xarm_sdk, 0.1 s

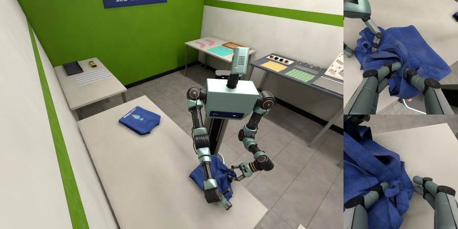R 561 3 821, -29 46 -84, 83 56 3, 52, tips 0 -34 144, 12 34 146, -12 37 146. L 430 47 887, 5 -70 -72, -95 -26 19, 0, tips 0 8 143, 12 -7 145, -12 -9 146. Base. Camera 989 -277 1895, -74 -9 -67, -12 99 0
right.set_servo_cartesian([561.5, 3.5, 821.4, 178.2, -33.0, 125.2])
right.set_gripper_position(352)
right.move_thumb(0.0, -34.2, 144.4)
right.move_index(11.5, 33.6, 145.9)
right.move_middle(-11.5, 36.6, 146.1)
left.set_servo_cartesian([429.7, 46.6, 887.1, 165.2, -42.2, -64.7])
left.set_gripper_position(0)
left.move_thumb(0.0, 7.5, 143.3)
left.move_index(11.5, -7.2, 145.0)
left.move_middle(-11.5, -9.0, 145.8)
base.move(0.0, 0.0, 0.0)

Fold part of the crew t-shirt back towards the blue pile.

right.set_servo_cartesian([558.8, 1.8, 817.3, 178.3, -33.1, 125.1])
right.set_gripper_position(63)
right.move_thumb(0.0, -9.2, 137.4)
right.move_index(11.5, 13.6, 141.9)
right.move_middle(-11.5, 14.6, 142.1)
left.set_servo_cartesian([430.0, 46.7, 887.0, 165.2, -42.2, -64.6])
left.move_thumb(0.0, -1.6, 139.1)
left.move_index(11.5, -0.2, 141.9)
left.move_middle(-11.5, -0.6, 142.3)
base.move(-0.1, 0.1, 0.0)
